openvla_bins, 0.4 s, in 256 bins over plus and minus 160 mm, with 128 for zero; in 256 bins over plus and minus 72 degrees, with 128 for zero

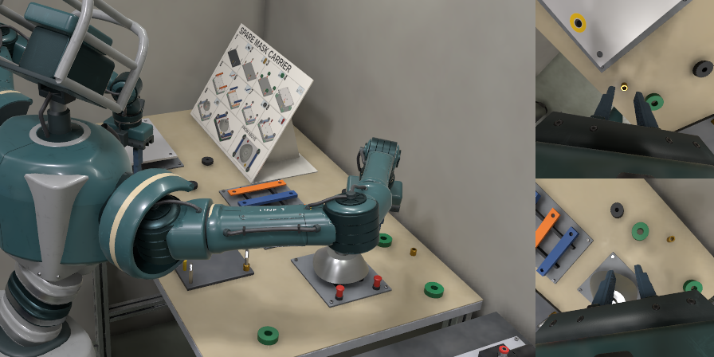R 212 96 1660, -4 68 73, 99 12 -6, 34. L -334 -26 1881, -6 86 50, 91 25 -32, 34. Base. Camera 1002, 6 -86 -50

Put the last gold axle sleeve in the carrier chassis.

185 127 142 131 188 159 79 128 128 128 128 128 128 79 128 128 128
